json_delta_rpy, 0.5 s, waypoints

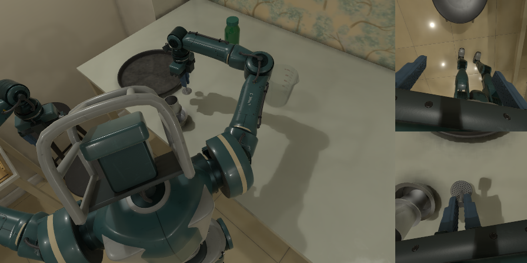R 508 -278 111, 0 0 -100, 55 -83 0, 11. L 419 229 181, 0 0 -100, 0 -100 0, 110. Base. Camera -226 -48 812, 56 -19 -81, -43 -90 -8

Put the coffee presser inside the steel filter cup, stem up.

{"right": {"position": {"x": -49.3, "y": 57.0, "z": 88.6}, "rotation": {"roll": 0.0, "pitch": 0.1, "yaw": 0.0}, "grip": 0.06}, "left": {"position": {"x": -0.2, "y": 0.1, "z": 0.3}, "rotation": {"roll": 0.1, "pitch": 0.0, "yaw": -0.1}}, "base": {"forward": 0.0, "left": 0.1, "turn_left": 0.0}}
